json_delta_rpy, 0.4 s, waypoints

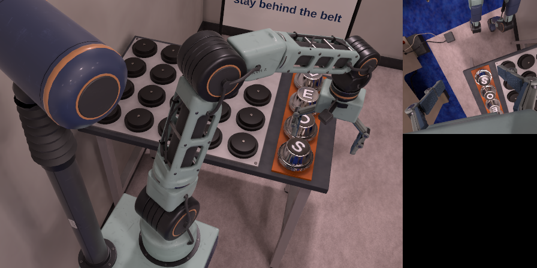R 373 -279 295, 0 0 -100, 0 100 0, 138. Base. Camera -371 -220 1127, 60 22 -77, 38 -93 3

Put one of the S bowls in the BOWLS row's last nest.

{"arm": {"position": {"x": -0.5, "y": -0.1, "z": 0.1}, "rotation": {"roll": 0.0, "pitch": -0.1, "yaw": 0.0}}, "base": {"forward": 101.3, "left": 24.7, "turn_left": 3.1}}
